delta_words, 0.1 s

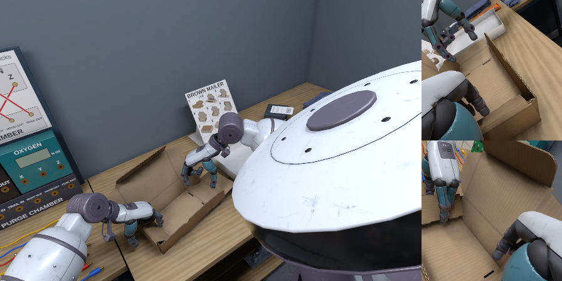R -101 698 727, -3 99 -11, -98 -1 20, 49, tips 21 11 153, 21 106 155, 9 54 93. L -285 764 566, 1 100 2, -71 2 -70, 49, tips 21 -14 153, 21 -113 154, 9 -53 86. Base. Camera 808, -5 57 82, 100 9 0

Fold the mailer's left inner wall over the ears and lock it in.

R right 25 up 3 away 25 tipnear 6 cw 7 tipleft 1 open 1t500500500i500501500m500500500 L down 25 near 4 tipnear 2 close 1t500500500i501502501m500498512 B500500500
